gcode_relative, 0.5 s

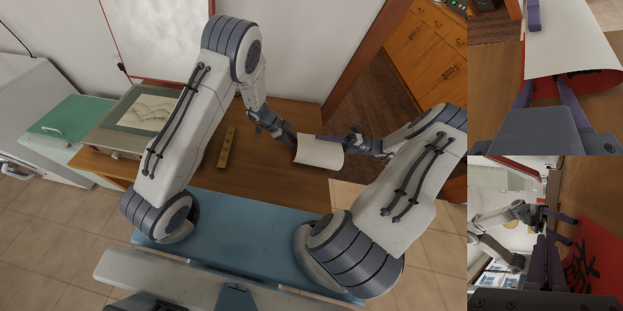R 680 -230 849, -1 100 1, 0 1 -100, 2. L 675 -159 795, -1 -77 -63, -100 1 0, 40. Camera 227 15 1335, 52 12 -84, 22 -98 0

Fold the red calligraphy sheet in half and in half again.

T1 G91 G1 X13.4 Y-0.3 Z-38.5 A0.0 B0.0 C0.0 S0.0
T2 G91 G1 X0.0 Y-0.1 Z0.0 A0.0 B0.0 C0.0 S40.0
